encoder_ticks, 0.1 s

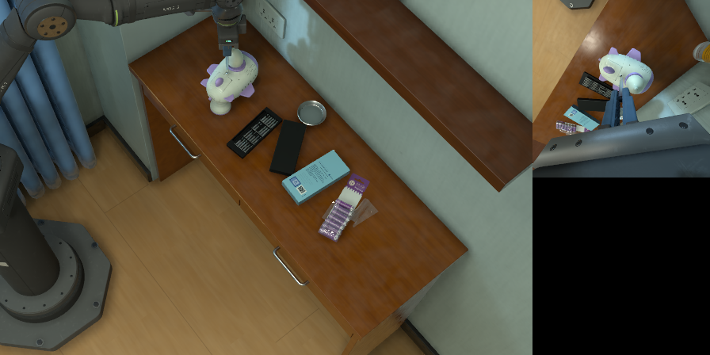R joints 60 51 50 0 79 -162, 369 -599 228, 0 0 -100, 98 20 0, 7. Camera -712 -754 1701, 45 1 -89, 11 -99 4
2728,2629,2617,2048,2949,210,7

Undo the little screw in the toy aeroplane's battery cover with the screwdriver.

2728,2628,2613,2049,2954,397,0
